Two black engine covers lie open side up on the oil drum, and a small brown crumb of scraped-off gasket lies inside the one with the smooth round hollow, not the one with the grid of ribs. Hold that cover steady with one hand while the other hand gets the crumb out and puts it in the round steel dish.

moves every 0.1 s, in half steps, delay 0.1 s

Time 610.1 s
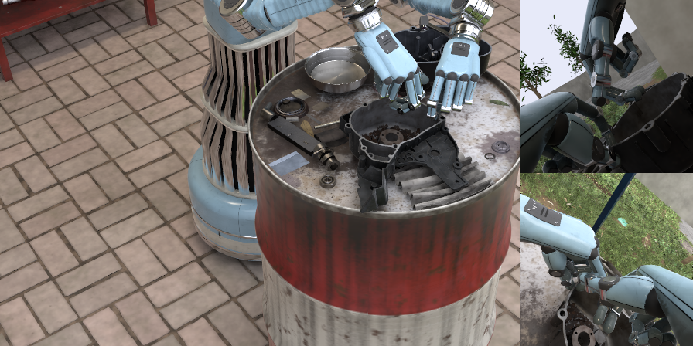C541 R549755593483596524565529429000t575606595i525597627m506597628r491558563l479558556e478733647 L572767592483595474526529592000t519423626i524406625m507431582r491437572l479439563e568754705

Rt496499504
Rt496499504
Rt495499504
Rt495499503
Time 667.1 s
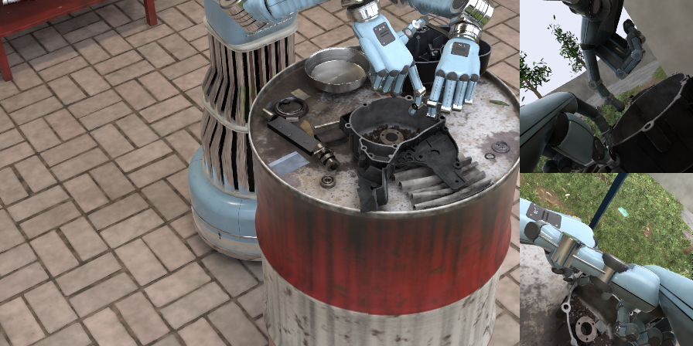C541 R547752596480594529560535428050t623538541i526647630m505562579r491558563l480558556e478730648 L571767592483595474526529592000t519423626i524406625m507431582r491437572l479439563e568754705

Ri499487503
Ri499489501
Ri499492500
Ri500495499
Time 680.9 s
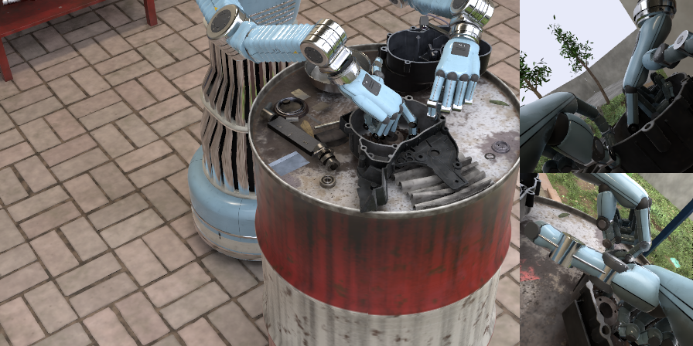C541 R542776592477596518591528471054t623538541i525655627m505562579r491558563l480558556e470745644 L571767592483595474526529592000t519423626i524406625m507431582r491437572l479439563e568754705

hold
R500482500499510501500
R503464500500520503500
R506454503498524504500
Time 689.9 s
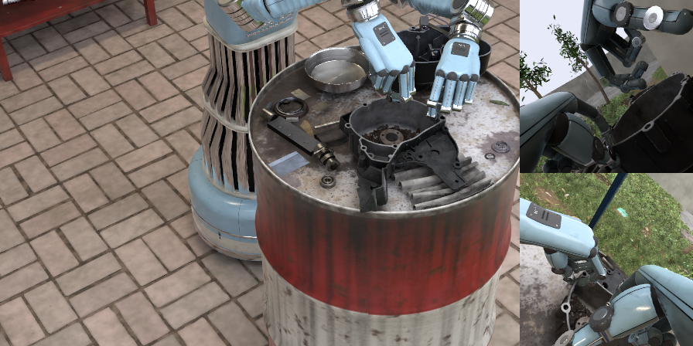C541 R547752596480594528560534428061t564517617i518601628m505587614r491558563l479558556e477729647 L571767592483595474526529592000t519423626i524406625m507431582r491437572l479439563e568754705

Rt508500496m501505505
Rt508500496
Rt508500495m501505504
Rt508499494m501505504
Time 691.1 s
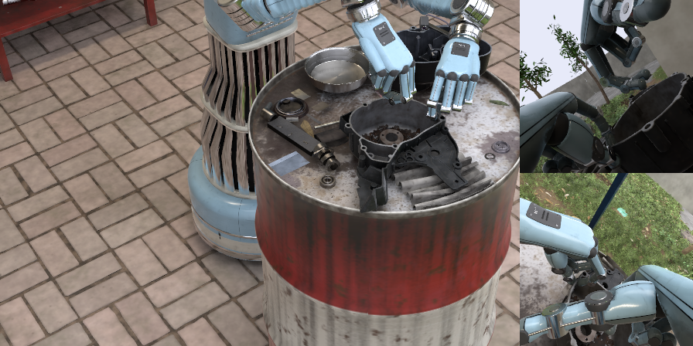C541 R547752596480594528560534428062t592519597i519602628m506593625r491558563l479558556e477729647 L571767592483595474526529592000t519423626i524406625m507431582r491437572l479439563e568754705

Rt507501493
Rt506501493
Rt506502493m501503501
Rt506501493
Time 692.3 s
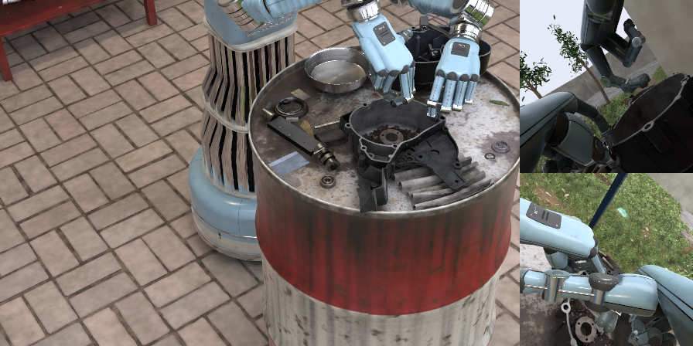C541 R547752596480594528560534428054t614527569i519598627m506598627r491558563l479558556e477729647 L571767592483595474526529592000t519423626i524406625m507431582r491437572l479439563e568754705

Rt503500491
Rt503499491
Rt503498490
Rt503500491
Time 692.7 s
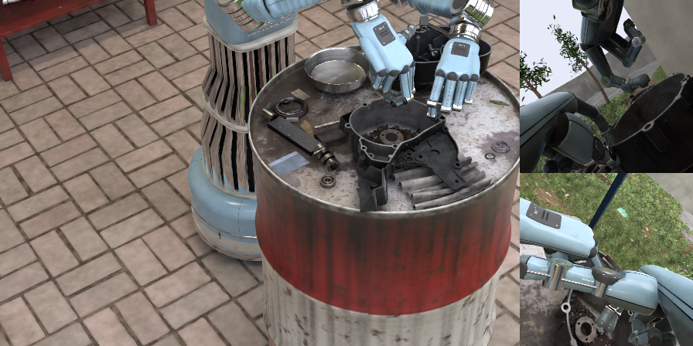C541 R547752596480594528560534428052t618529560i519597627m506598627r491558563l479558556e477729647 L571767592483595474526529592000t519423626i524406625m507431582r491437572l479439563e568754705

Rt503501491
Rt502499490
Rt502498490
Rt502498490
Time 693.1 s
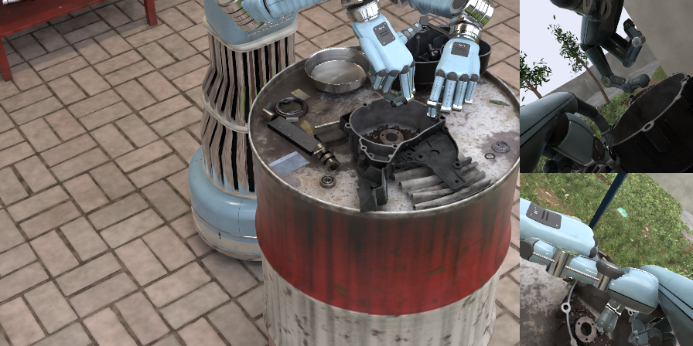C541 R547752596480594528560534428047t622534550i519597627m506599627r491558563l479558556e477729647 L571767592483595474526529592000t519423626i524406625m507431582r491437572l479439563e568754705

Rt501500490
Rt501498492
Rt500497495
Rt500498498
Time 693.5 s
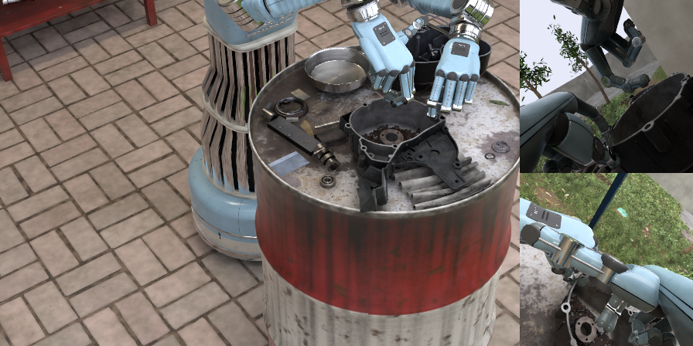C541 R547752596480594528560534428045t624537541i519597627m506599627r491558563l479558556e477729647 L571767592483595474526529592000t519423626i524406625m507431582r491437572l479439563e568754705

Rt500496498
hold
hold
Rt500496499
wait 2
Rt500499500m500499500
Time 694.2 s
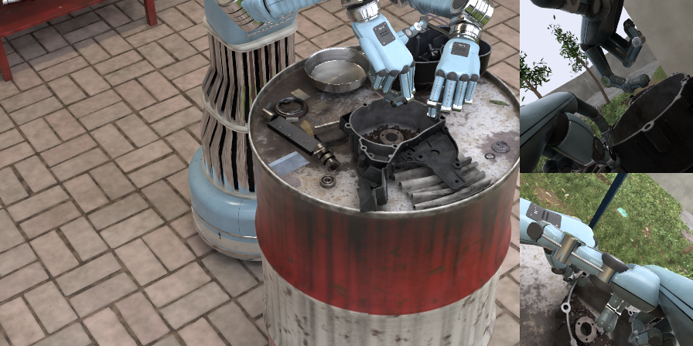C541 R547752596480594528560534428041t624541541i518597627m506599627r491558563l479558556e477729647 L571767592483595474526529592000t519423626i524406625m507431582r491437572l479439563e568754705

Rt500499500
hold
Rt500499500
Rt500499500
hold
Rt500500499i500501500
hold
hold
Ri500501500
Rt500499500
hold
Ri500501500
hold
hold
Ri500501500
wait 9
Rt500499500i500502500
hold
hold
Rt500499500
hold
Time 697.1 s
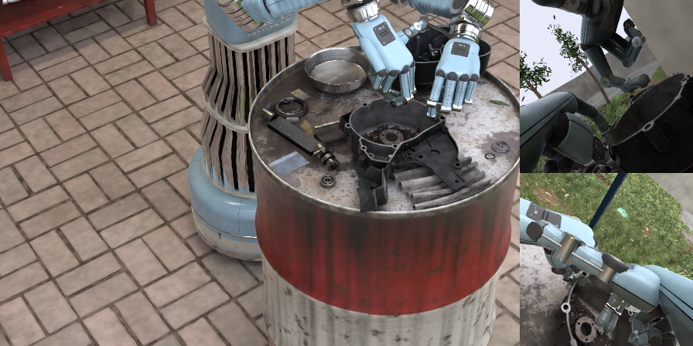C541 R547752596480594528560534428040t624541542i520597627m506599628r491558563l479558556e477729647 L571767592483595474526529592000t519423626i524406625m507431582r491437572l479439563e568754705

hold
Rt500499500
hold
hold
hold
hold
hold
Rt500499500
hold
hold
Rt500499500
hold
hold
Ri501502500
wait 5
R501502499499494496500
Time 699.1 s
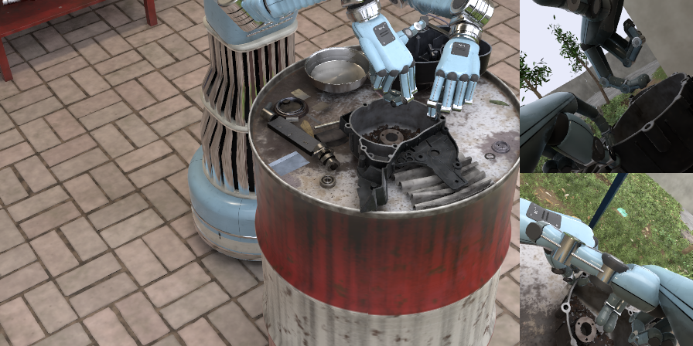C541 R547752596480594528560534428041t624541542i521599627m506598627r491558563l479558556e477729647 L571767592483595474526529592000t519423626i524406625m507431582r491437572l479439563e568754705

R503504497496486493500
R502504496495484491500
R503504497496484490500
R503504497496486490500
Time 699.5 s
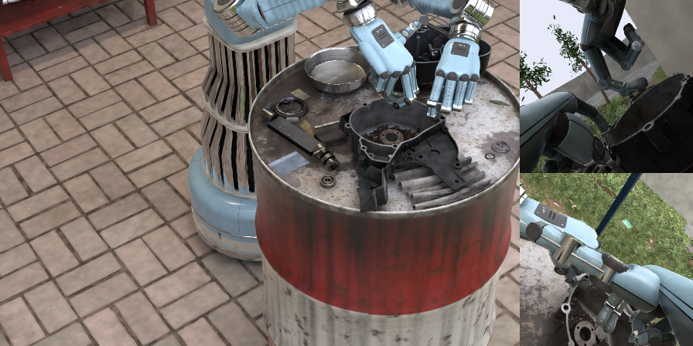C541 R548753595483596523570528434041t624541542i521599627m506598627r491558563l479558556e473732646 L571767592483595474526529592000t519423626i524406625m507431582r491437572l479439563e568754705

R502506496495486491500
R504506496495484491500
R504506496496484490500
R503504497496486490500
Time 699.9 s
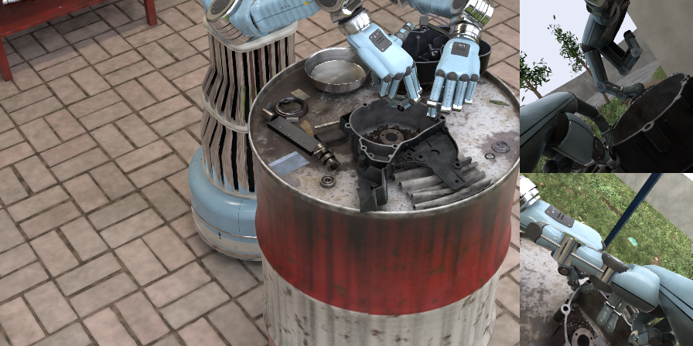C541 R549755593488598518579521442041t624541542i521599627m506598627r491558563l479558556e470736644 L572767592483595474526529592000t519423626i524406625m507431582r491437572l479439563e568754705

R502504496493486490500
R502506496495486491500
R504506496496484490500
R504506496496484490500
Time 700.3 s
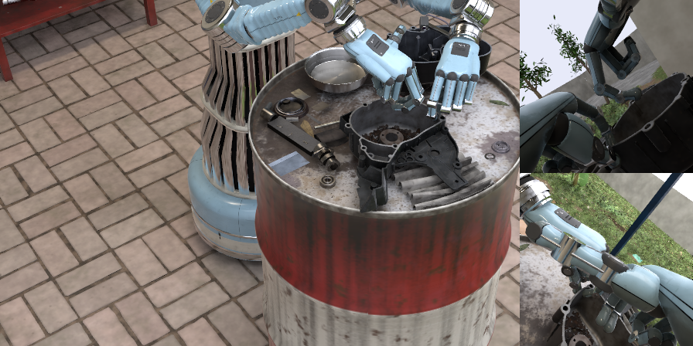C541 R550756592493599513586513450041t624541542i521599627m506598627r491558563l479558556e467740643 L572767592483595474526529592000t519423626i524406625m507431582r491437572l479439563e568754705

R502506496496486490500
R500508497496486490500
R499514499498484489500
R497514497498484489500
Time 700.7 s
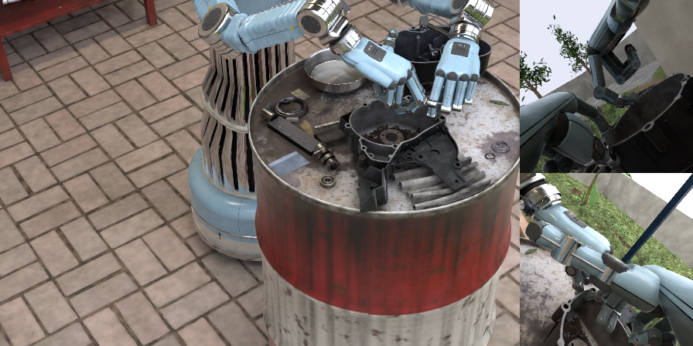C541 R550758591500599510592504461041t624541542i521599627m506598627r491558563l479558556e465744642 L572767592483595474526529592000t519423626i524406625m507431582r491437572l479439563e568754705

R497514497499486490500
R499514499499486490500
R499516499499486490500
R499514499499486490500
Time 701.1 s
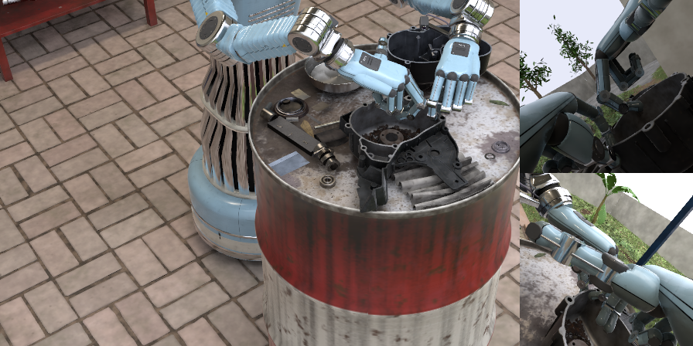C541 R550762590507599510596496473041t624541542i521599627m506598627r491558563l479558556e464748642 L571767592483595474526529592000t519423626i524406625m507431582r491437572l479439563e568754705

R499516499498484489500
R500520497498486489500
R500528497498488489500
R504538499498488489500
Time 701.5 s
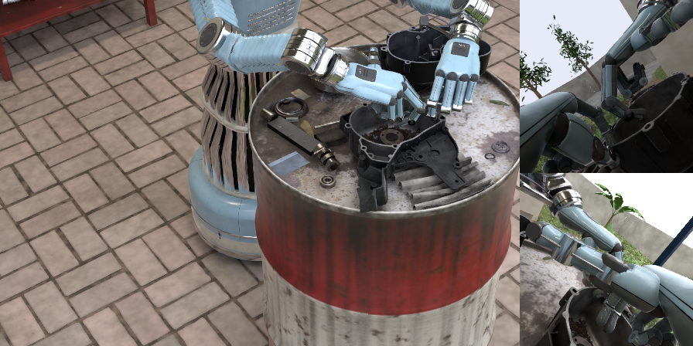C541 R550766590514599509598488482041t624541542i521599627m506598627r491558563l479558556e464752643 L572767592483595474526529592000t519423626i524406625m507431582r491437572l479439563e568754705

R507546499499490487500
R514544501501490489500
R518536502499490493500
R517522507499488496500
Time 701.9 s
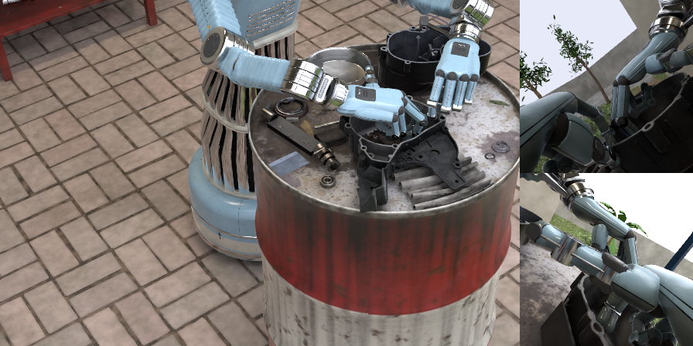C541 R554776589521597510598480490041t624541542i521599627m506598627r491558563l479558556e467757644 L572767592483595474526529592000t519423626i524406625m507431582r491437572l479439563e568754705

R511512509497488497500
R507508510497490500500
R505508509497492500500
R504504507497494500500
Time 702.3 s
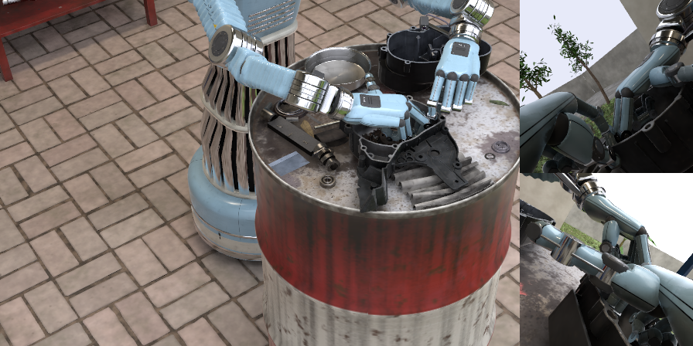C541 R555779591522597510598478498041t624541542i521599627m506597627r491558563l479558556e470756645 L572767592483595474526530592000t519423626i524406625m507431582r491437572l479439563e568754705

R503502506497496500500
hold
R503500503500498500500
hold
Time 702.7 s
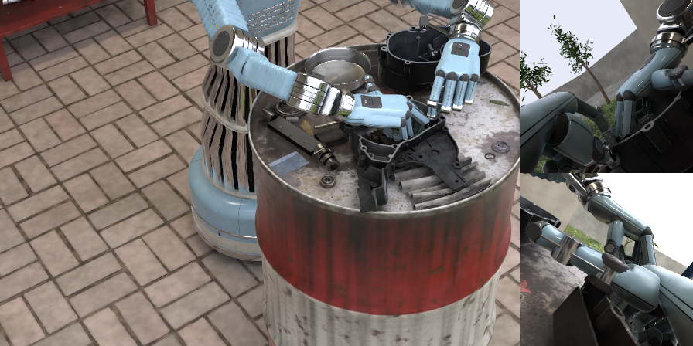C541 R556779591522597510598478500041t624541542i521599627m506597627r491558563l479558556e471756645 L572767592483595474526529592000t519423626i524406625m507431582r491437572l479439563e568754705

R500498503
hold
hold
R501498501500502500500
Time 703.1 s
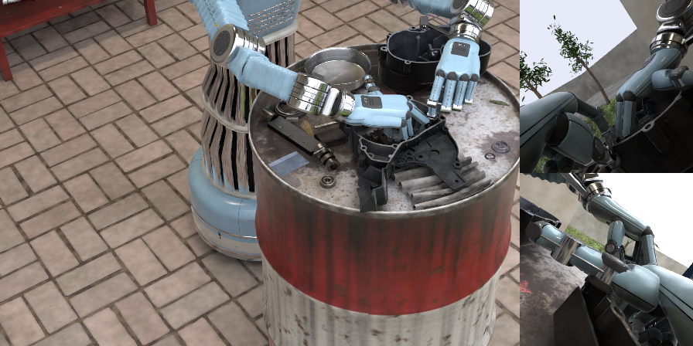C541 R556779592521597510598478500041t624541542i521599627m506597627r491558563l479558556e471756645 L572767592483595474526529592000t519423626i524406625m507431582r491437572l479439563e568754705

R501500501
R500500500503502500500
R500500500503504500500
R501500501503504500500
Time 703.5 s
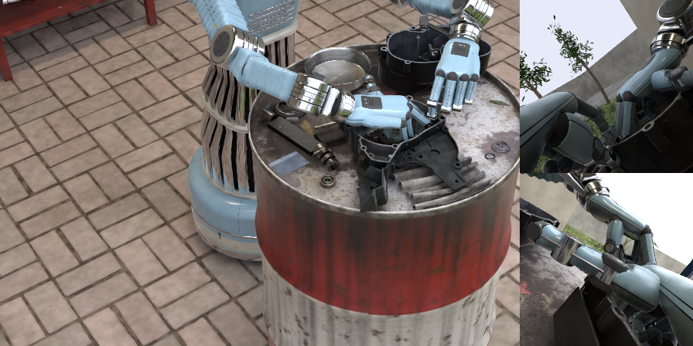C541 R556779592522597511598478497041t624541542i521599627m506597627r491558563l479558556e470757645 L572767592483595474526529592000t519423626i524406625m507431582r491437572l479439563e568754705

R499502501
hold
R499500501500502500500
Rt500500499
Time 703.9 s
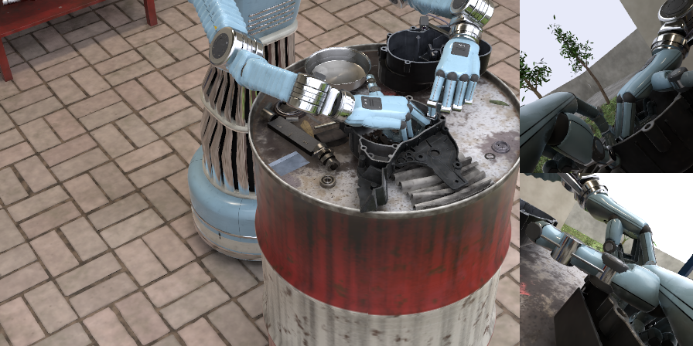C541 R556779592522597512598478496041t624541542i521599627m506598627r491558563l479558556e469758645 L572767592483595474526529592000t519423626i524406625m507431582r491437572l479439563e568754705

hold
hold
hold
R499500501t500499500
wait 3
R499500501t500499501
hold
Rt500499500
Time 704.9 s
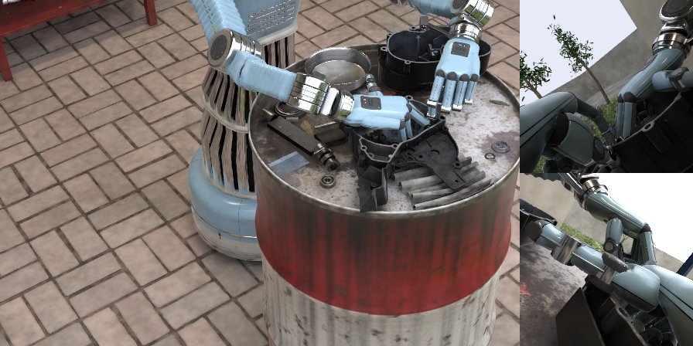C541 R555780592522597512598478496041t624541542i521599627m506598627r491558563l479558556e469759645 L571767592483595474526529592000t519423626i524406625m507431582r491437572l479439563e568754705

R500502500t500499500
hold
Rt500500499
hold
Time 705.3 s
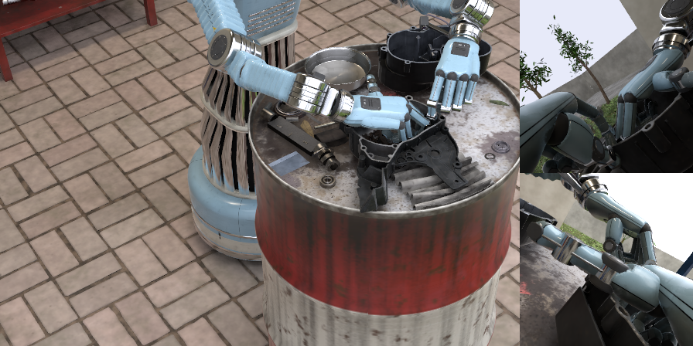C541 R555780592522597512598479496041t624541542i521599627m506598627r491558563l479558556e469759645 L571767592483595474526529592000t519423626i524406625m507431582r491437572l479439563e568754705

Rm500499500
R499500501t500500501
R499500501501498501500
hold
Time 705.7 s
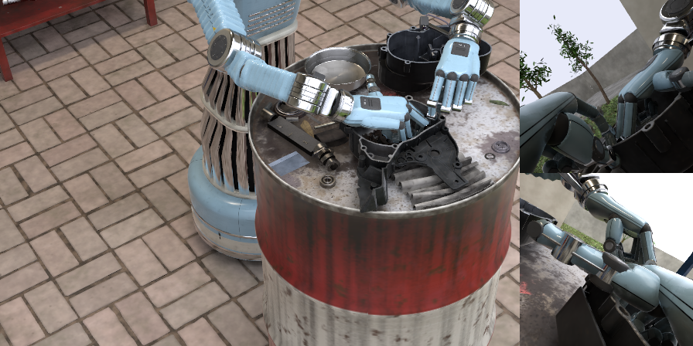C541 R555780592521597512598479496040t624542541i521599627m506597627r491558563l479558556e469758645 L571767592483595474526529592000t519423626i524406625m507431582r491437572l479439563e568754705

R500500500499500501500
R499500501499500501500
R499500501500500503500
hold
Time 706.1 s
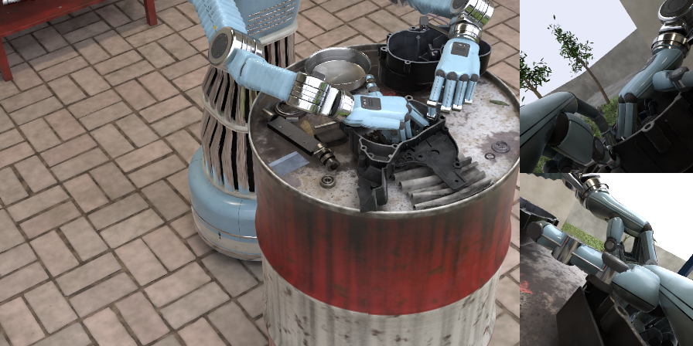C541 R555780592520597512598481496040t624542542i521599627m506597627r491558563l479558556e469757645 L571767592483595474526529592000t519423626i524406625m507431582r491437572l479439563e568754705

hold
R500498500
hold
R500496500
R500494500
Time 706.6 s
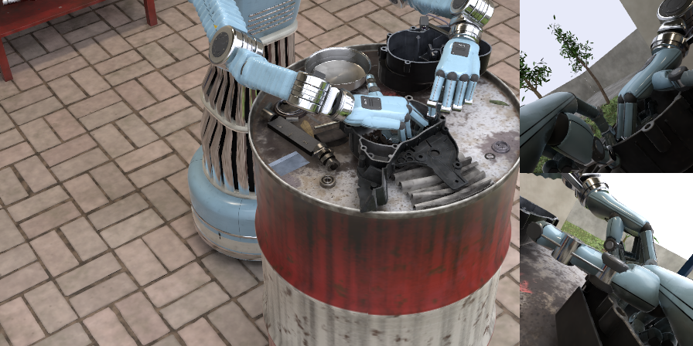C541 R555780592519597512598481496040t624542542i521599627m506597627r491558563l479558556e470757645 L571767592483595474526529592000t519423626i524406625m507431582r491437572l479439563e568754705

R499500501
hold
hold
R501498501
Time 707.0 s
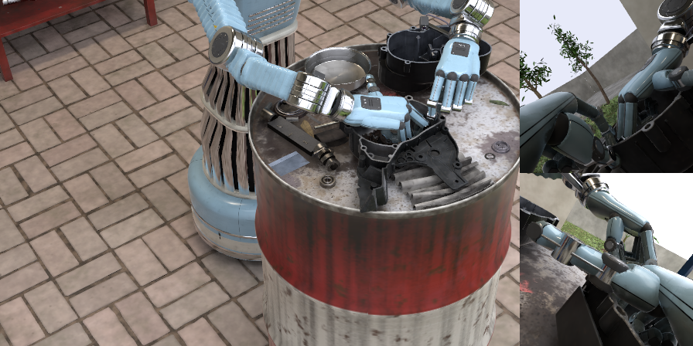C541 R555780592519597512598481496040t624542542i521599627m506597627r491558563l479558556e470757645 L571767592483595474526529592000t519423626i524406625m507431582r491437572l479439563e568754705

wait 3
R501496501
R501494501
R499494501500502500500
R499494501
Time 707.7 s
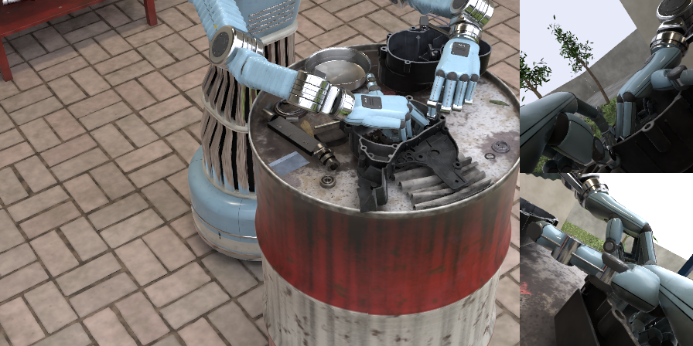C541 R555779592519597512598481496040t624542542i521599627m506597627r491558563l479558556e469757644 L572767592483595474526529592000t519423626i524406625m507431582r491437572l479439563e568754705

R497492500499506496500
R494484497499510493500
R488478495499512493500
R483470496500512500500
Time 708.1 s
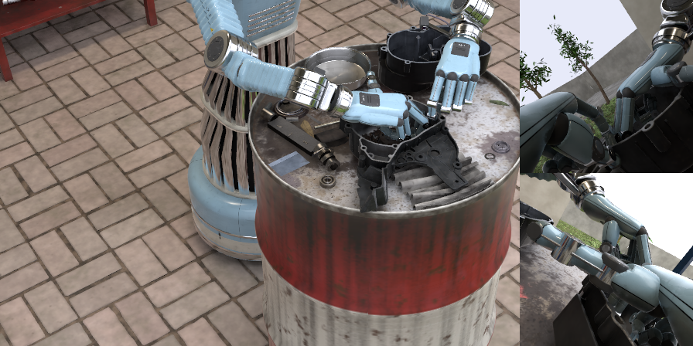C541 R554776591524597510597478489040t624542542i521599627m506597627r491558563l479558556e464761644 L572767592483595474526529592000t519423626i524406625m507431582r491437572l479439563e568754705

R482466498500510506500
R489466499501510510500
R494472500501510513500
R497474500501510513500
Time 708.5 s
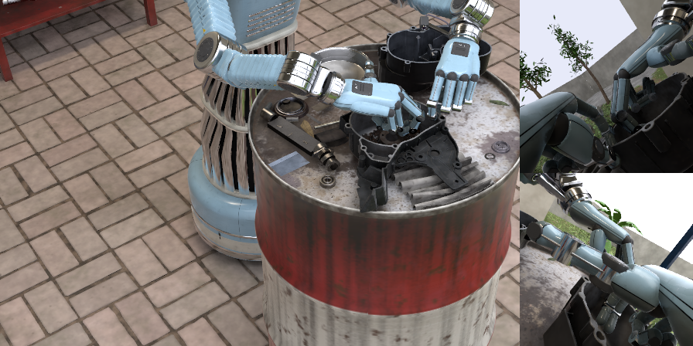C541 R551770590519598509597483482040t624542542i521599627m506597628r491558563l479558556e461757643 L571767592483595474526529592000t519423626i524406625m507431582r491437572l479439563e568754705

R497472500501510513500
R497474500502510511500
R499478501502510511500
R501482501501512510500
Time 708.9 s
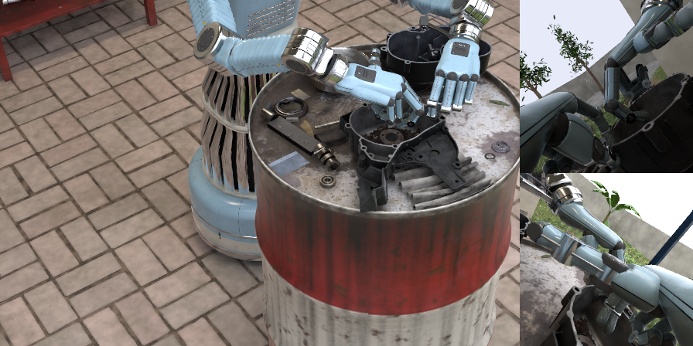C541 R550765590510599509596492475040t624542542i521599627m506597628r491558563l479558556e463752642 L571767592483595474526529592000t519423626i524406625m507431582r491437572l479439563e568754705

R503484503500514508500
R501486504501514507500
R500486503502514509500
R500486503501514510500
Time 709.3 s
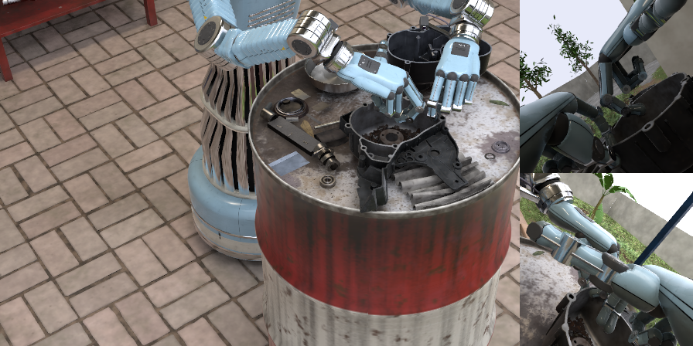C541 R550762591505599509593499465040t624542542i521599627m506597628r491558563l479558556e463749642 L571767592483595474526529592000t519423626i524406625m507431582r491437572l479439563e568754705

R501486504501514510500
R501486504502514509500
R503486503502512509500
R501488504502512509500
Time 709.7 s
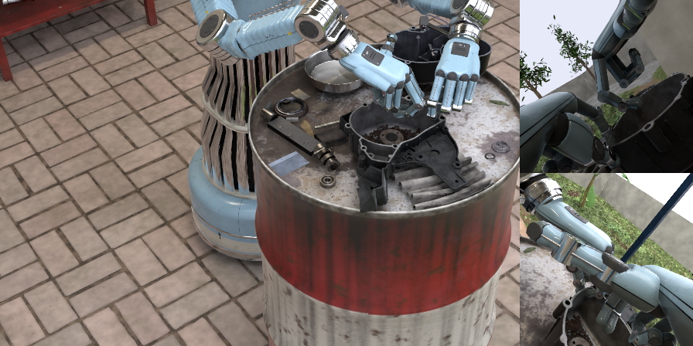C541 R550759591498599511588507454040t624542542i521599627m506597628r491558563l479558556e465745643 L571767592483595474526529592000t519423626i524406625m507431582r491437572l479439563e568754705

R500490503502514509500
R500492503502514509500
R500494503502514509500
R500494503504512507500
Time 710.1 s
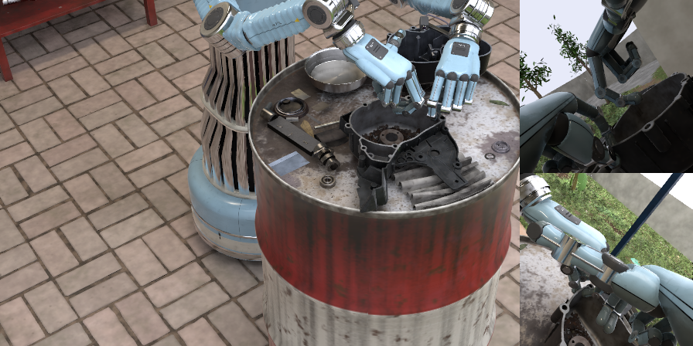C541 R550757592493599513583513446040t624542542i521599627m506597628r491558563l479558556e468741643 L571767592483595474526529592000t519423626i524406625m507431582r491437572l479439563e568754705

R500496503505512509500
R500496503505514509500
R500494503504514507500
R500494503502512509500
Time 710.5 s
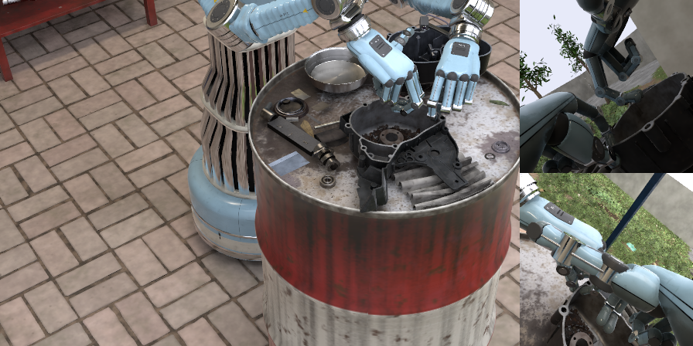C541 R550756592489598518576520438040t624542542i521599627m506597628r491558563l479558556e471738644 L571767592483595474526529592000t519423626i524406625m507431582r491437572l479439563e568754705

R500496503504512510500
R499494501504512510500
R499494501504512507500
R498496504503510506500
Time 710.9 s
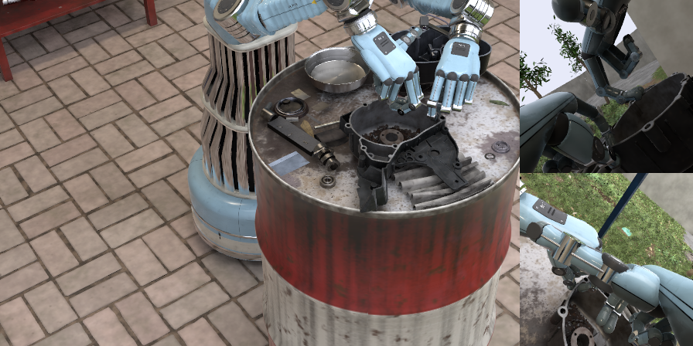C541 R549755592484596522568527432040t624542542i521599627m506597628r491558563l479558556e476734646 L571767592483595474526529592000t519423626i524406625m507431582r491437572l479439563e568754705

R499498501501506504500
hold
hold
hold
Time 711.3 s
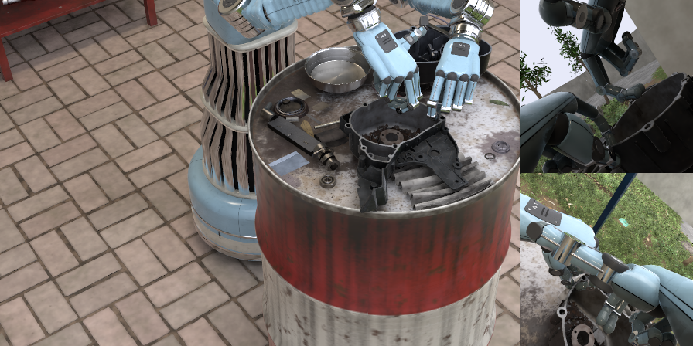C541 R549755593483596524565529430040t624542542i521599627m506597628r491558563l479558556e477733647 L571767592483595474526529592000t519423626i524406625m507431582r491437572l479439563e568754705

R500500503500502500500t494493523i497500501m500476472r500505508l501503507
Rt475487552m501472454
R500500500500500500500t448484569
R500498500t421493562
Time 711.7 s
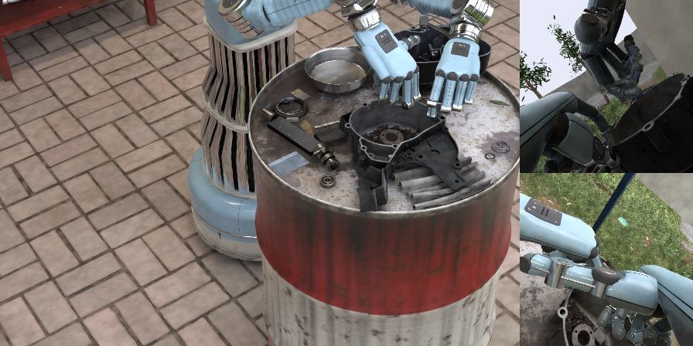C541 R549755593483596524565529430038t602530591i518599628m507570586r491563571l480560562e477733647 L571767592483595474526529592000t519423626i524406625m507431582r491437572l479439563e568754705

Rt416504537i499500500
Rt441503515
Rt470499501
hold
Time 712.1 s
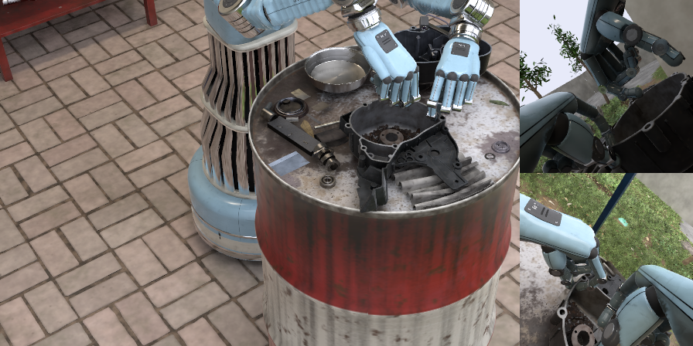C541 R549755593483596524565529430039t517528628i517599628m507569582r491563571l479561563e477733647 L571767592483595474526529592000t519423626i524406625m507431582r491437572l479439563e568754705

Rt498503500
Rt500508501
Rt500509500
hold
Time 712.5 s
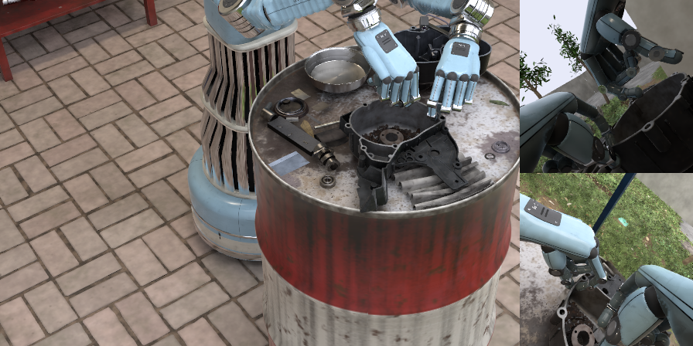C541 R549755593483596524565529430034t516534628i517599628m507569582r491563571l480561563e477733647 L571767592483595474526529592000t519423626i524406625m507431582r491437572l479439563e568754705

hold
hold
Rt500504500
Rt500504500
Rt500504500
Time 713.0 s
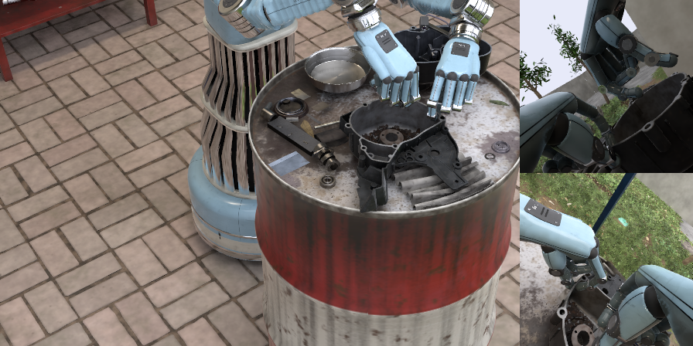C541 R549755593483596524565529430029t516539627i517599628m507569582r491563571l480561563e477733647 L571767592483595474526529592000t519423626i524406625m507431582r491437572l479439563e568754705

Rt500505500
Rt500505500
Rt500505500
Rt500505500
